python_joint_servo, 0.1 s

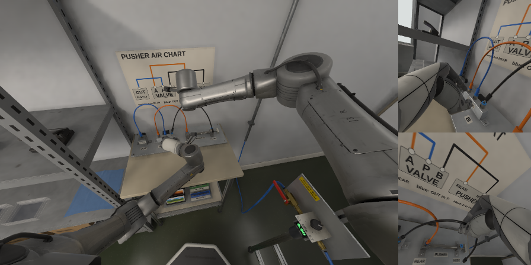R joints 98 24 -96 87 53 -72 103, 754 77 275, 14 -1 -99, 98 -12 14, 0, tips 17 44 135, 18 55 135, 7 48 67, -11 46 60. L joints 22 9 -41 89 -53 -101 140, 651 197 115, 80 21 -56, 8 -97 -25, 13, tips 15 -30 134, 17 -71 136, 7 -47 80, -11 -43 71. Torso joints 818. Base. Head 3 44. Camera 139 5 670, 71 4 -70, 5 -100 0
right.servo_j([1.710, 0.416, -1.670, 1.512, 0.929, -1.259, 1.791])
right.gripper.move(0.000)
right.move_thumb(0.017, 0.044, 0.135)
right.move_index(0.018, 0.055, 0.135)
right.move_middle(0.007, 0.048, 0.067)
right.move_ring(-0.011, 0.046, 0.060)
left.servo_j([0.385, 0.153, -0.708, 1.552, -0.922, -1.758, 2.446])
left.gripper.move(0.013)
left.move_thumb(0.015, -0.030, 0.134)
left.move_index(0.017, -0.071, 0.136)
left.move_middle(0.007, -0.047, 0.080)
left.move_ring(-0.011, -0.043, 0.071)
torso.move(0.818)
base.move(0.000, 0.000, 0.000)
head.move(0.054, 0.769)

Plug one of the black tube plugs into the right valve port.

right.move_thumb(0.019, 0.059, 0.130)
right.move_index(0.021, 0.041, 0.131)
left.gripper.move(0.012)
left.move_index(0.017, -0.072, 0.135)
left.move_middle(0.007, -0.047, 0.079)
